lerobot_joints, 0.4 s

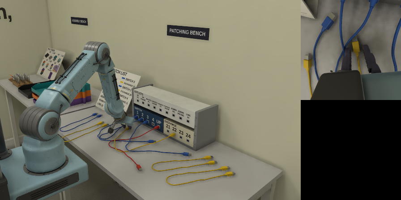R joints -20 54 1 111 3 -22 5, 598 214 771, 51 22 -83, 40 -92 0, 27. Torso joints 512. Base. Camera -251 -969 1446, 62 71 -33, 75 -66 0
{"j1.pos": -20.2, "j2.pos": 53.8, "j3.pos": 1.3, "j4.pos": 111.2, "j5.pos": 3.5, "j6.pos": -21.9, "j7.pos": 4.6, "grip.pos": 38, "t1.pos": 512.5, "forward.pos": 0.0, "left.pos": 0.0, "turn_left.pos": 0.0}

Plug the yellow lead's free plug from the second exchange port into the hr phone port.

{"j1.pos": -19.8, "j2.pos": 54.7, "j3.pos": 1.4, "j4.pos": 110.3, "j5.pos": 3.2, "j6.pos": -22.0, "j7.pos": 4.6, "grip.pos": 28, "t1.pos": 512.5, "forward.pos": 0.0, "left.pos": 0.0, "turn_left.pos": 0.0}
